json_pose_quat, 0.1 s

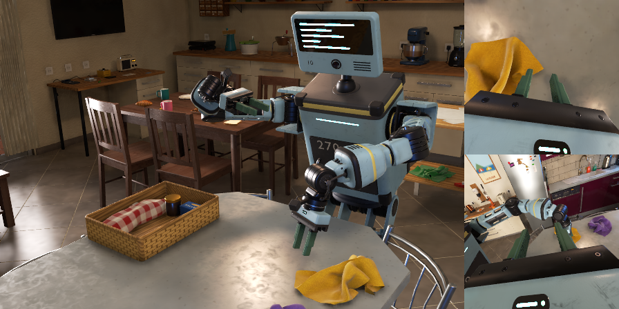R 532 -79 1317, 5 97 -22, 100 -6 -3, 51. L 685 168 980, 25 -12 -96, -40 -91 1, 36. Base. Camera 1781 793 1685, -74 -59 -32, -61 79 -3
{"right": {"position": [0.532, -0.079, 1.317], "rotation": [0.436, -0.574, -0.528, -0.449], "gripper": 0.051}, "left": {"position": [0.685, 0.168, 0.980], "rotation": [0.035, 0.969, -0.204, 0.138], "gripper": 0.036}, "base": [0.000, 0.000, 0.000]}

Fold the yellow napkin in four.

{"right": {"position": [0.524, -0.064, 1.327], "rotation": [0.451, -0.545, -0.545, -0.450], "gripper": 0.054}, "left": {"position": [0.686, 0.168, 0.980]}}
